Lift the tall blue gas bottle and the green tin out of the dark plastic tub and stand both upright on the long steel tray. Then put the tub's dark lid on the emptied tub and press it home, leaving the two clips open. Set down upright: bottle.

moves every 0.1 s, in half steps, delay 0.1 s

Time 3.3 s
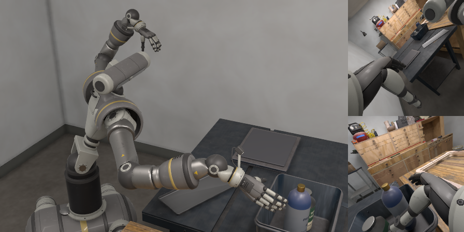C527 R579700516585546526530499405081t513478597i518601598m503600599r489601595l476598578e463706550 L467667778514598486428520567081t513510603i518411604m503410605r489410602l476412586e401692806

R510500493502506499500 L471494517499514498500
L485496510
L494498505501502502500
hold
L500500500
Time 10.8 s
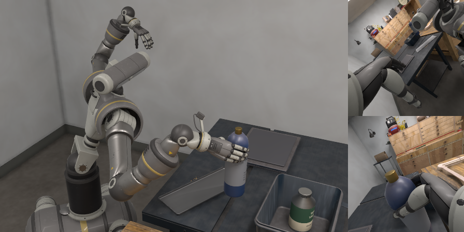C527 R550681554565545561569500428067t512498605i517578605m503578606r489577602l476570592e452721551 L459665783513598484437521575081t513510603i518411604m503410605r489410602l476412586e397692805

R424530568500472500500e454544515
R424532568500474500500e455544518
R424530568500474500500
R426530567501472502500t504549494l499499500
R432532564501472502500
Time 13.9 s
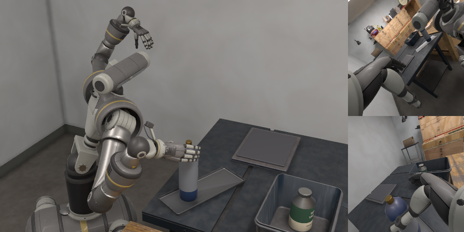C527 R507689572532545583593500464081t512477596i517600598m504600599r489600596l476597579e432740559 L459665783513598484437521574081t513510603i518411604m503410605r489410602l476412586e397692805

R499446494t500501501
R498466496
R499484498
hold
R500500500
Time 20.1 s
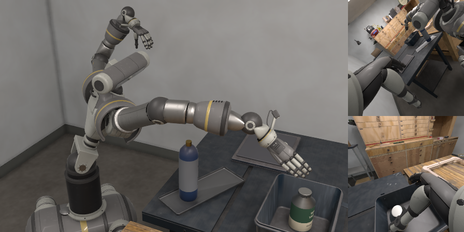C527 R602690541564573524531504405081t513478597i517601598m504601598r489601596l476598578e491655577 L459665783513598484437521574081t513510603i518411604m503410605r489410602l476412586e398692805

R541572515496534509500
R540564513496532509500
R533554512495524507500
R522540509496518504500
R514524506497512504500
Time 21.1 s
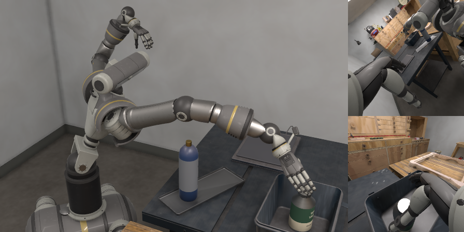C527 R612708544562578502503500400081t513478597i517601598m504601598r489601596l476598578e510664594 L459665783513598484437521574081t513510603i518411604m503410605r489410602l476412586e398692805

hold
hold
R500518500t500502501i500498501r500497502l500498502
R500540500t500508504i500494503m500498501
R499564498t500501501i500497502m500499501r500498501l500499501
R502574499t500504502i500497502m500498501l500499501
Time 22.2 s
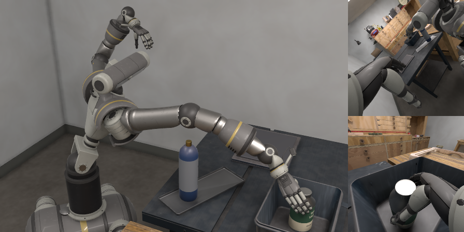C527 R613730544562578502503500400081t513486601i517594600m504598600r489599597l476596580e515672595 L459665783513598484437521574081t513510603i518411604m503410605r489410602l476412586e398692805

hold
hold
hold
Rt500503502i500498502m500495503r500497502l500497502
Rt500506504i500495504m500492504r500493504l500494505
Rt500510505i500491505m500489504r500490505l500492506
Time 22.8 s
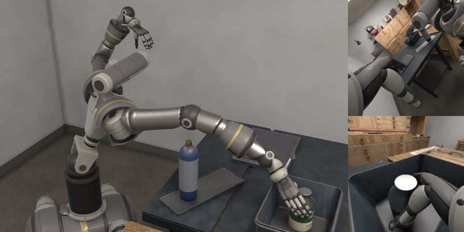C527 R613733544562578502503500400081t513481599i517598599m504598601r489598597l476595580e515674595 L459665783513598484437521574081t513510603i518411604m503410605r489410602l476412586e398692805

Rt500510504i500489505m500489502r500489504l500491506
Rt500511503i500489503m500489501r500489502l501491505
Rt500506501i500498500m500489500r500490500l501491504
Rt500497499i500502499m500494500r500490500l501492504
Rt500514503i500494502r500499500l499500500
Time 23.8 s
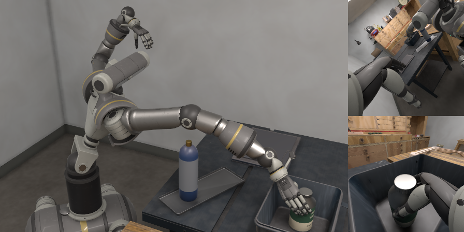C527 R613733544562578502503500400074t513499605i517588604m503584605r489582602l477583589e515674595 L459665783513598484437521574081t513510603i518411604m503410605r489410602l476412586e398692805

R500444500
R499422503t502550494i500470502
R498412501
R500408500
R500406500
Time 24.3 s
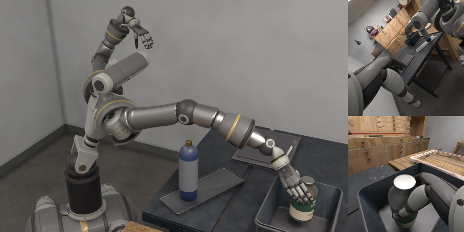C527 R612718544562578502503500400074t513497605i517585605m502583605r489581603l477578591e512667594 L459665783513598484437521574081t513510603i518411604m503410605r489410602l476412586e398692805

R501406502
R498414501
R500428500
R500448500
R500466500
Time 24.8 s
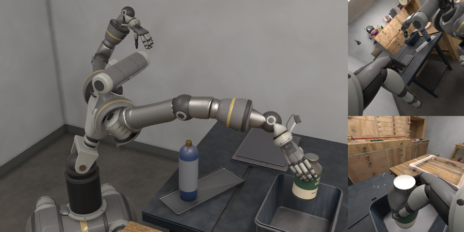C527 R613694544562578502503500400074t512497605i517585605m503583605r489581603l477578591e510663594 L459665783513598484437521574081t513510603i518411604m503410605r489410602l476412586e398692805

R500480500
R500488500
hold
hold
hold
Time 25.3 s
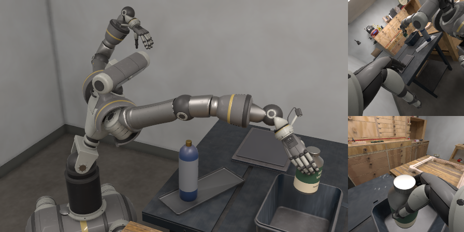C527 R613690544562578502503500400074t512497605i517585605m503583605r489581603l477578591e510663594 L459665783513598484437521574081t513510603i518411604m503410605r489410602l476412586e398692805

R498498501
Rt502550494m502478498r501495500
hold
hold
R489498523499504498500
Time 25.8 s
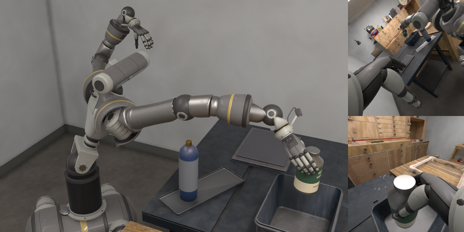C527 R613690544562578502503500400074t512497605i518585605m504583605r489581602l477578591e510663594 L459665783513598484437521574081t513510603i518411604m503410605r489410602l476412586e398692805

R479496551499508498500e470438511
R466492578500514500500e460432514
R459496592500516500500e460436518
R459496600500516500500e463444519 Le495498498
R458494602500518500500e468460512
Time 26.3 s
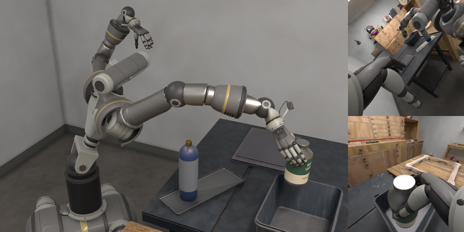C527 R606690558563578496494500400074t512497605i518585605m504583605r490581602l477578591e502649597 L459665783513598484437521574081t513510603i518411604m503410605r489410602l476412586e398692805

R457492600500518500500e478472509
R457496600500518500500e485482505
R459498601500516500500e493490504
R459498601502516499500e500498504
R458496602502518499500t504549495i498471502r500494500e509506504
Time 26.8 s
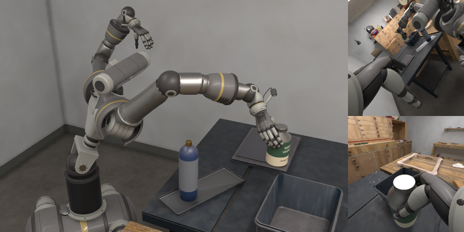C527 R594689587562577485477499403074t512497605i518585605m504583605r490581602l477578591e496641600 L459665783513598484437521574081t513510603i518411604m503410605r489410602l476412586e398692805

R459498600500518500500e516512505
R455504588500518500500e520516503
R449514575502518499500e521522496
R440526555503514501500e515526481
R432538534501512502500e506520477
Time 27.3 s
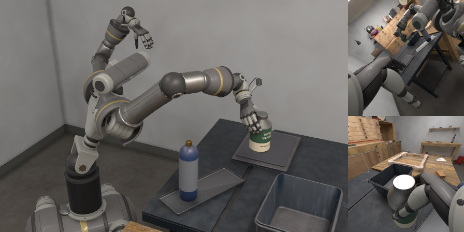C527 R582690609561576476463500407074t513497605i517584605m503582605r489580602l477578591e500644600 L459665783513598484437521574081t513510603i518411604m503410605r489410602l476412586e398692805

R424552514501512502500e495516469
R418560501501510502500e486504473
R417566491501510502500e483504471
R416564489501510502500
R420566489501510502500
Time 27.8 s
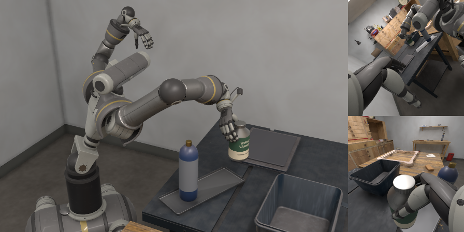C527 R560705612558576470454500411074t513497605i517584605m503582605r489580602l477578591e497648591 L459665783513598484437521574081t513510603i518411604m503410605r489410602l476412586e398692805

R428564491500510500500t502550495i500472502r501494501
R442564496
R455564496501504502500
R476564497
R493560499
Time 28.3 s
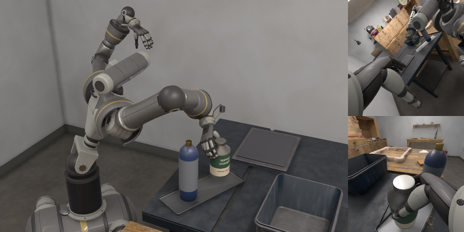C527 R545721610556576467449500414074t513497605i518584605m504582605r489580603l477578591e498652588 L459665783513598484437521574081t513510603i518411604m503410605r489410602l476412586e398692805

R498548501
R498532501r500495500
R500514500
R500502500
hold
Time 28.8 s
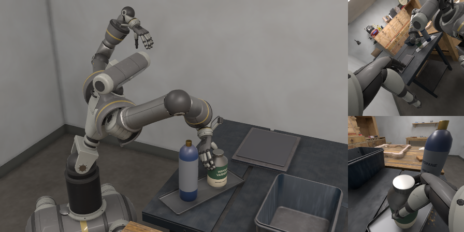C527 R544732610556576466449500414074t513497605i518584605m504582605r489580602l477578591e503656590 L459665783513598484437521574081t513510603i518411604m503410605r489410602l476412586e398692805

hold
R500504500t500525501i499486502m500489500r500497500
Rt499500500i500499500m500499500r500500501
Rt500499500i500501500m500501500r500501500l500501500
R502500499r500501500
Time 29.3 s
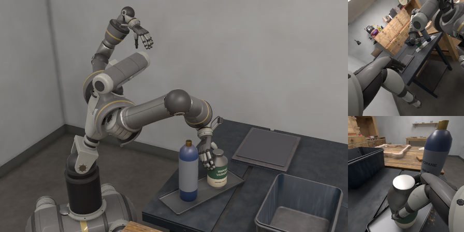C527 R544733610555576466449499414076t513495604i518585605m504582605r489580602l477578591e503656590 L459665783513598484437521574081t513510603i518411604m503410605r489410602l476412586e398692805

Rt500502500m500501500r500501500l500502499
R499492498t500502499i500499500m500501500r500502500
R499464498t499497498i500503499m500505500r500505500l500504498
R500434500t501488494i500511495m500512497r500512498l500507497
R500418500t500482490i500513492m500516493r500517494l499512494
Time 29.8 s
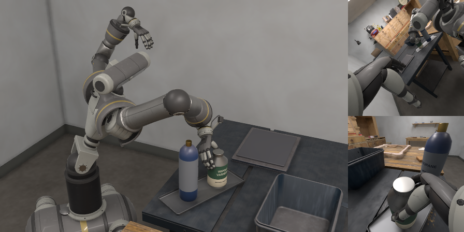C527 R544728610555576466449500414081t512491603i518589604m504587605r489584603l478579590e500653589 L459665783513598484437521574081t513510603i518411604m503410605r489410602l476412586e398692805

R503416496t499486493i500510494r500514493l499514492
R506420486497490499500t500494496r500509495l499513491e450464485
R510424475494476501500t500501500i500502499e439466477
R515432463491460500500t500501501l500506495
R520442452489450501500t500502502e420498440
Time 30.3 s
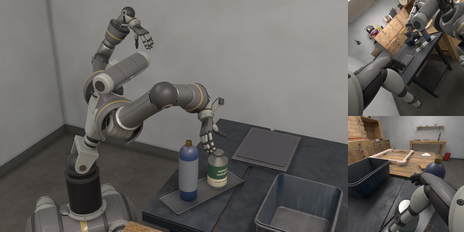C527 R545708607558576470456498410081t513476595i518601597m504601598r489601596l477595581e489646584 L459665783513598484437521574081t513510603i518411604m503410605r489410602l476412586e398692805

R525450443487444502500e408504439
R525450443485442501500e407524433
R525452443485442501500e415558420
R526454442487442502500
R526454442487442502500
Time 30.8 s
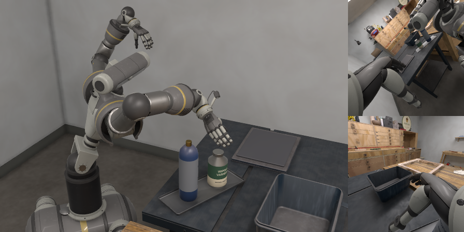C527 R552694594566575494505487401081t513478597i518600597m504601598r489601596l476598578e466652566 L459665783513598484437521574081t513510603i518411604m503410605r489410602l476412586e398692805

R527452446485444501500
R524458454487452500500
R519468461491462500500
R511478472494476501500
R505484484496486500500
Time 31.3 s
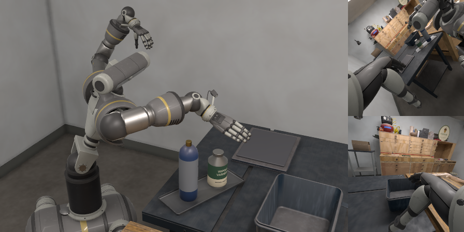C527 R559683581563576517550478416081t513478597i518600597m504601598r489601596l476598578e449662556 L459665783513598484437521574081t513510603i518411604m503410605r489410602l476412586e398692805

R504492494
R502498499500498500500
hold
hold
hold
hold
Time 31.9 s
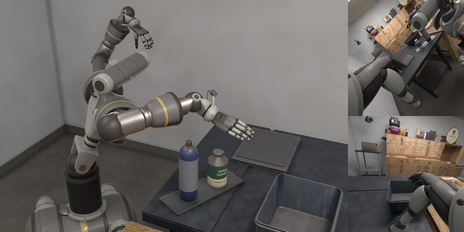C527 R559681579561576520555476420081t513478597i518600597m504601598r489601596l476598578e447662556 L459665783513598484437521574081t513510603i518411604m503410605r489410602l476412586e398692805

Rt504503501i500501499
Rt528520505i501507496m500504500r500501499
Rt549546498i503513491m500512497r499507496l498501499
Rt550570482i504515488m500520493r497514492l495502497
Rt523581466i503512489m500522488r497516490l491506493
Rt491569465m500515490r497511492l492504495
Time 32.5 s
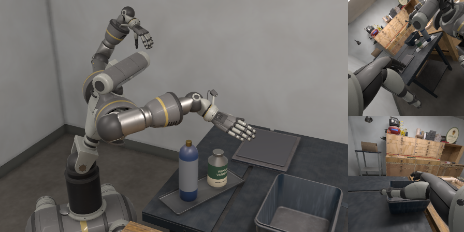C527 R559681579561576520555476420073t567530591i521614587m504617594r487612590l474599577e447662556 L459665783513598484437521574081t513510603i518411604m503410605r489410602l476412586e398692805

Ri501505496r499506495
Rt486517491i501500500
Rt493504499i499486509m500492507r500498502
Rt499499502i498465513m500472514r501482510l501493505
Rt501497503i497457506m500455510r502462512l503477509
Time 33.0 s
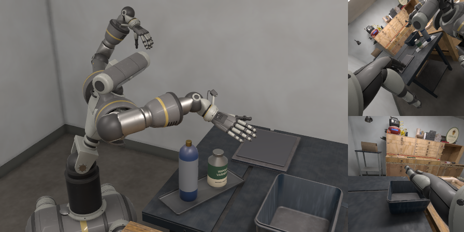C527 R559681579561576520555476420021t552584563i522611589m504624590r486619585l467601575e447662556 L459665783513598484437521574081t513510603i518411604m503410605r489410602l476412586e398692805

Rt502496503i498464497m500456501r503454503l505464504
Ri499481495m500472496r502464495l505465495
Rt501499500i500493497
Rt501500501i500497498m500494497
hold
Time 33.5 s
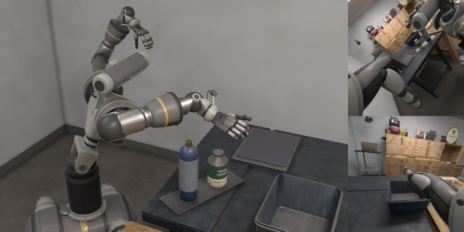C527 R559681579561576520555476420000t554580566i519569589m504574595r489567589l473559577e447662556 L459665783513598484437521574081t513510603i518411604m503410605r489410602l476412586e398692805

Re505516493
Rl500499500e515546481
Re523566475
Rt501499500e527568477
Re527564482
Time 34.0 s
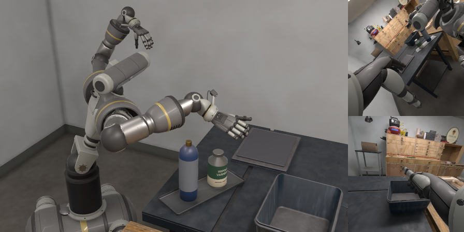C527 R559681579561576520555476420000t554581567i519568588m504571593r489566589l474558577e450671553 L459665783513598484437521574081t513510603i518411604m503410605r489410602l476412586e398692805

Rt500500499e527558486
R502500499t499500500e526554489
Re526548494
Re525544496
Re519536497
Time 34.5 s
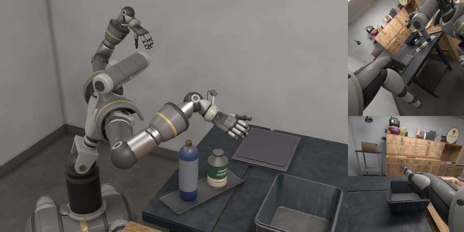C527 R559681579561576520555476420000t554580567i519568588m504571593r489566589l474557577e458686550 L459665783513598484437521574081t513510603i518411604m503410605r489410602l476412586e398692805

R500500500e518528500
Re516524501
Re516526501
Re514522502
Re512518501
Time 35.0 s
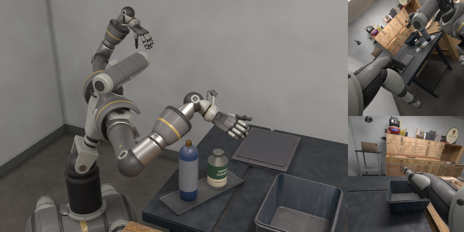C527 R559681579561576520555476420000t554580567i519568588m504571593r489566589l474557577e462694550 L459665783513598484437521574081t513510603i518411604m503410605r489410602l476412586e398692805

Re509518500
hold
Re509514500
Re514518502
hold
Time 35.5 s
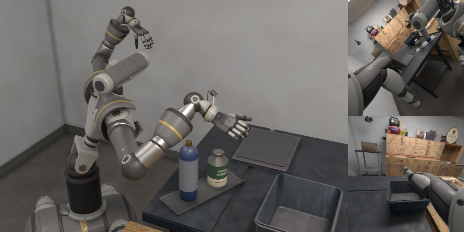C527 R559681579561577520555476420000t554580567i519568588m504571593r489566589l474557577e465698550 L459665783513598484437521574081t513510603i518411604m503410605r489410602l476412586e398692805

Re509512500
hold
Re508514503 Le502502499
hold
hold
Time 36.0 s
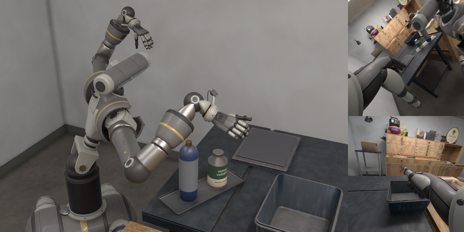C527 R559681579561576520555476420000t554580567i519568588m504571593r489566589l474557577e468701551 L459665783513598484437521574081t513510603i518411604m503410605r489410602l476412586e398692805

hold
R510494524501508511500
R524488548503516523500
R542484578502522535500
R548480590503526541500e627410577
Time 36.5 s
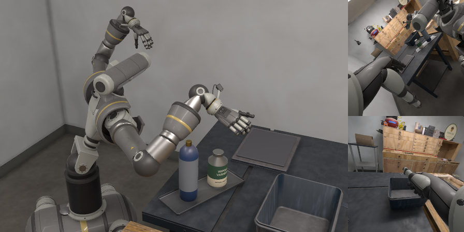C527 R562680586554583516551483416000t554580567i519568588m504571593r489566589l474557577e476696554 L459665783513598484437521574081t513510603i518411604m503410605r489410602l476412586e398692805

R544480587503526541500e607408583
R536484576503522537500e573404577
R535488570501522533500e548398581 Le501500502
R545492576501524538500e545386607
R551496582500526540500e549396632
